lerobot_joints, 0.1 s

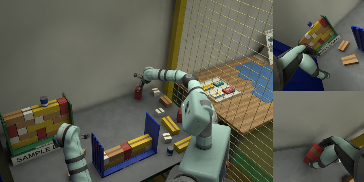R joints 89 82 -94 61 103 -64 108, 610 -586 71, 27 25 -93, 21 -96 -19, 46, tips 13 9 105, 18 68 105, 3 68 105. L joints 77 52 -11 86 110 -127 53, 599 259 277, 1 -1 -100, -91 42 -2, 63, tips 13 -2 105, 18 -77 105, 3 -77 105. Torso joints 197. Base. Camera 12 903 1188, 31 -75 -58, -91 -42 5
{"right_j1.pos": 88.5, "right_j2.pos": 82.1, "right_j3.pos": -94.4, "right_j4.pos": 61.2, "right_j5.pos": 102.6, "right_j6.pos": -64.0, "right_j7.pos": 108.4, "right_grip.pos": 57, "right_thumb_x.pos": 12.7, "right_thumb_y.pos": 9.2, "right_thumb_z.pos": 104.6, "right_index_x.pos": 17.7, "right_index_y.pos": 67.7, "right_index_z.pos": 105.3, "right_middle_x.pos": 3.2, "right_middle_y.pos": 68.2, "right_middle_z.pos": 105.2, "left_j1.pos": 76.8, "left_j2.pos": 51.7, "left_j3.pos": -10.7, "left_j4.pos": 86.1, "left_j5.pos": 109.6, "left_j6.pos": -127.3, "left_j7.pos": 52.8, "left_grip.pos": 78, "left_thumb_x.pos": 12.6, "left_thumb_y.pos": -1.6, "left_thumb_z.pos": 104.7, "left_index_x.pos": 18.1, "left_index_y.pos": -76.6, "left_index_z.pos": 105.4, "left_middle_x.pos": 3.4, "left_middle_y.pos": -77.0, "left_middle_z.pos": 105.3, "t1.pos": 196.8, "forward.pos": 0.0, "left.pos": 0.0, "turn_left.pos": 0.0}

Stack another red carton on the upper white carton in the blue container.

{"right_j1.pos": 92.2, "right_j2.pos": 84.5, "right_j3.pos": -93.6, "right_j4.pos": 66.0, "right_j5.pos": 102.6, "right_j6.pos": -69.2, "right_j7.pos": 112.0, "right_grip.pos": 39, "right_thumb_x.pos": 13.7, "right_thumb_y.pos": 26.1, "right_thumb_z.pos": 102.6, "right_index_x.pos": 17.6, "right_index_y.pos": 57.2, "right_index_z.pos": 104.2, "right_middle_x.pos": 3.3, "right_middle_y.pos": 61.5, "right_middle_z.pos": 104.2, "left_j1.pos": 76.7, "left_j2.pos": 51.8, "left_j3.pos": -10.6, "left_j4.pos": 86.3, "left_j5.pos": 109.8, "left_j6.pos": -127.3, "left_j7.pos": 52.9, "left_grip.pos": 78, "left_thumb_x.pos": 12.6, "left_thumb_y.pos": -1.6, "left_thumb_z.pos": 104.7, "left_index_x.pos": 18.1, "left_index_y.pos": -76.7, "left_index_z.pos": 105.4, "left_middle_x.pos": 3.4, "left_middle_y.pos": -77.1, "left_middle_z.pos": 105.3, "t1.pos": 196.9, "forward.pos": 0.0, "left.pos": 0.0, "turn_left.pos": 0.0}
